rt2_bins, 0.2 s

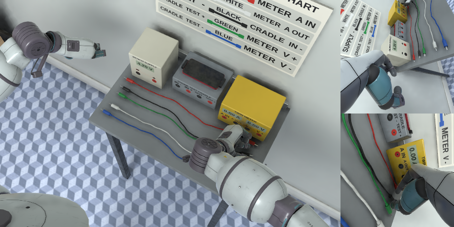R 664 -232 29, 15 -61 -78, 98 20 3, 11, tips 22 36 153, 23 79 155, 9 55 93. L 679 395 141, 43 24 -87, -49 87 0, 19, tips 24 -30 133, 26 -85 135, 9 -54 93. Base. Camera 156 -221 1290, 36 20 -91, 49 -87 0

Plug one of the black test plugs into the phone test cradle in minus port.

0 128 128 129 126 129 148 230 128 129 128 128 128 128 128 128 128 128 128 128 128 128 128 214 128 128 128 128 128 128 128 128 128 128 128 128
